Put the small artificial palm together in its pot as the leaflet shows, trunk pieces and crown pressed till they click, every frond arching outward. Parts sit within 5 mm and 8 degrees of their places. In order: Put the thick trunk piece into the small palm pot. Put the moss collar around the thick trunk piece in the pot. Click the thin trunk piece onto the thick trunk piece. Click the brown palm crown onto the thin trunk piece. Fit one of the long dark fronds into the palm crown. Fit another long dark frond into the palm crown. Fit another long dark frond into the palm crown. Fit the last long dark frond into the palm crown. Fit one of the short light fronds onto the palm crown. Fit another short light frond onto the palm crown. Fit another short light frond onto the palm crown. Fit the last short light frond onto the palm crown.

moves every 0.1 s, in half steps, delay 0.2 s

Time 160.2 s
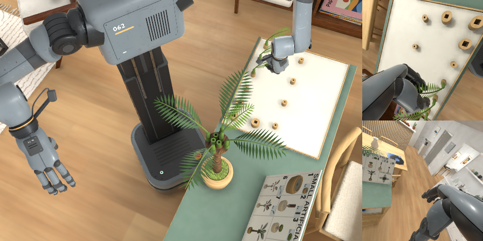C564 R405712324500600501543501410096t517487622i529606623m506607625r482607621e335713388 L565815470468564570445427541015t517469623i525439625m506436624r486436621e570684481

Lt500496500i500504500m500505500r500504500
Lt500496500i499505500m500505500r500504500
Lt500496500m500505500r500504500
Lt500499500i500501500m500505500r500504500
L500498500i500503499m500499500r500505500
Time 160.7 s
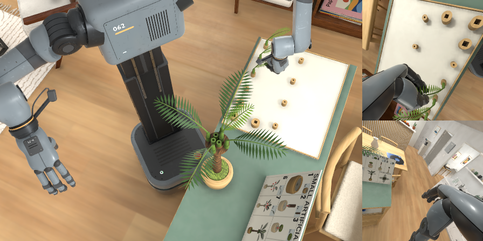C564 R405712324500600501543501410096t517487622i529606623m506607625r482607621e335713388 L565815470468564570445427541003t517464624i524445625m506443624r486442621e570684481

L498488500t502487496i499509497m500502499r501508500
L498478500t503476490i499516494m500504497
L500470500t504470485i498522489m500508495
L498464500t503475487i498524488m500510495r501508496
L498460500t503475487i498525488r501509496
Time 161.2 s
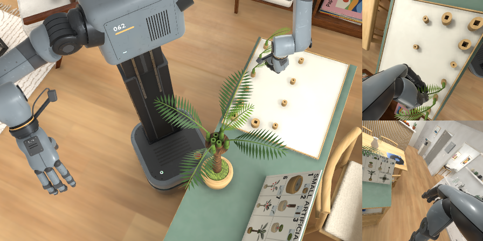C564 R406712324500600501543501410096t517487622i529606623m506607625r482607621e335713388 L565813470468564570444428541000t518458623i524444626m506445625r487447622e569683483

L496464500m500510495
hold
L498492500
hold
hold
